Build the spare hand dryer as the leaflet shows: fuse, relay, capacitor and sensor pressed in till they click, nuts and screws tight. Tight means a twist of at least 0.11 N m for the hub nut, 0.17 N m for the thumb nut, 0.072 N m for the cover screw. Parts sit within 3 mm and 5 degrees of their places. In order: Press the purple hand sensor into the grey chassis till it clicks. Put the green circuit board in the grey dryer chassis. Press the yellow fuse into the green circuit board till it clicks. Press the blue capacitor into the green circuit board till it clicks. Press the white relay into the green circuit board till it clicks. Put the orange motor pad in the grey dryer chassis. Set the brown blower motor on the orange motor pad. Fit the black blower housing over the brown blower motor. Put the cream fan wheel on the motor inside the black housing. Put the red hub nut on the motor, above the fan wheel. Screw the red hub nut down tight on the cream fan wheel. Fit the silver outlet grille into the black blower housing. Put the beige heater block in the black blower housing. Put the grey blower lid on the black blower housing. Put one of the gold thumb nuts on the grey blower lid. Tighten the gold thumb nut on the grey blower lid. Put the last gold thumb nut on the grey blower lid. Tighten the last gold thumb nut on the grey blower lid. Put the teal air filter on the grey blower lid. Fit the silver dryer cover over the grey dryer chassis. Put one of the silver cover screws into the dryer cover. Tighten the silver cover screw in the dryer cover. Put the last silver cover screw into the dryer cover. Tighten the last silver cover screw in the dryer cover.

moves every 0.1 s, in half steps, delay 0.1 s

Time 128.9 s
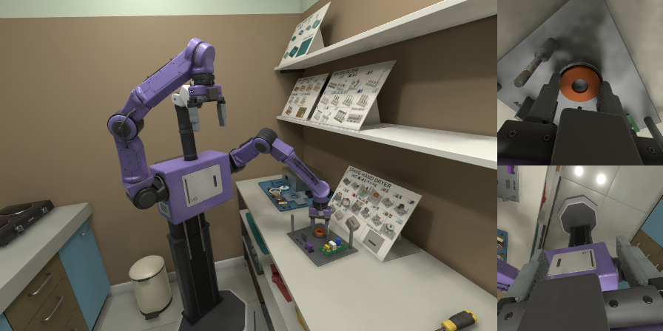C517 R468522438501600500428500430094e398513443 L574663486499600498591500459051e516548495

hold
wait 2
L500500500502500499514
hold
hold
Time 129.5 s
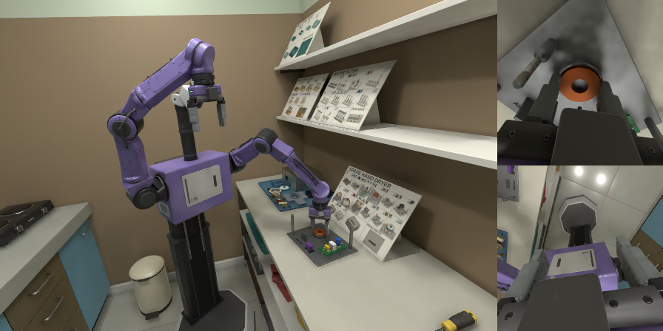C517 R468522438501600500428500430094e398513443 L574663486499600499591500459065e516548494

L500500500500500500500
hold
hold
L500474500
L500448503
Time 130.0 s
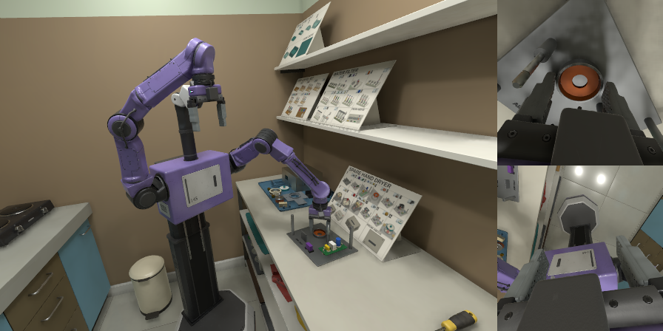C517 R468522438500600500428500430094e398513443 L574662486500600499591500459065e516548494

L497412507
L493392517
L486394535e452436522
L478412558501498502500
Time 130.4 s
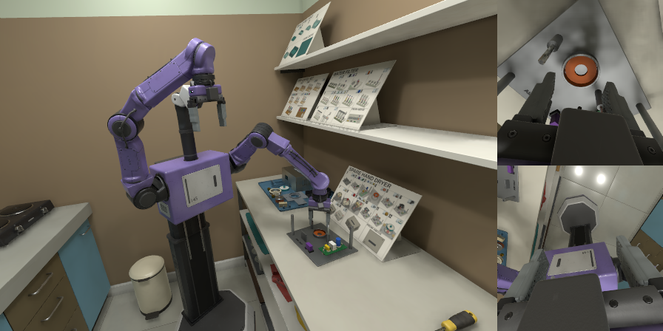C517 R468522438500600500428500430094e398513443 L573647489500600499591499459065e510539497

L469444587501496502500
L461470610501494502504
L454490627
L451500637500494500497
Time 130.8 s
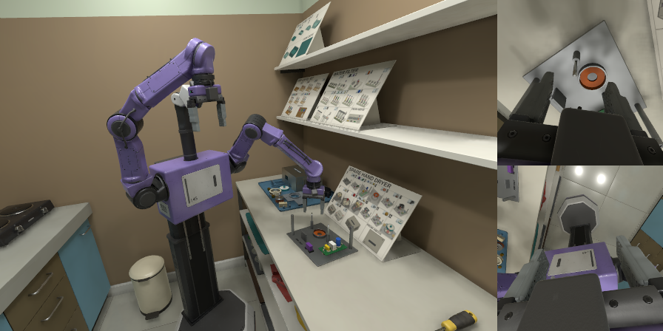C517 R468522438500600500428500430094e398513443 L567641505500600499592500461067e505531503

L447506639500494500500
L446510640503494500500e503470552
L446512640503494500500e507474554
L446514640e512478558
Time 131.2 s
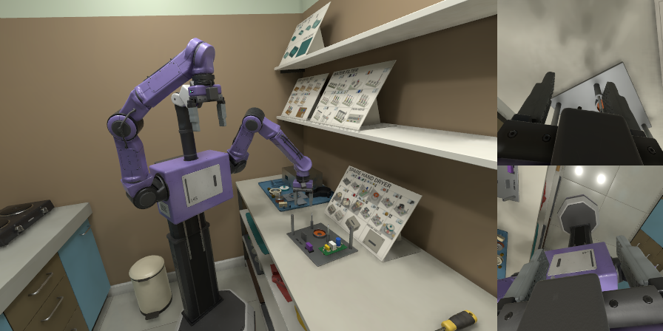C517 R468522438501600500428500430094e398513443 L560642524500600499593500464066e506525512

L447514639503494500500e517478564
L449514641e522482571
L449514641503494500500e524484574
L447512642503494500500e525488578
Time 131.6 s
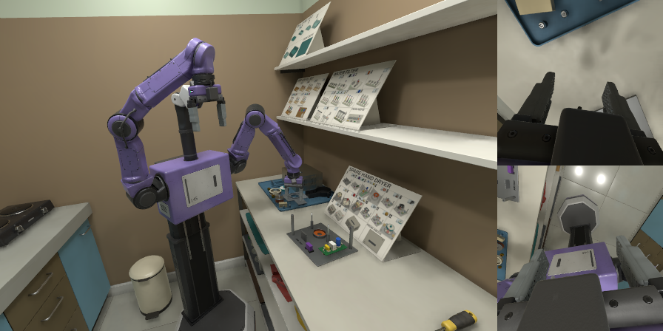C517 R468522438501600500428500430094e398513443 L552644546500600499594500466066e509522523

L447512642503494500500e524490584
L447512639503494500500e522496585
L450514635503494500500e520500586
L454514624e519504580
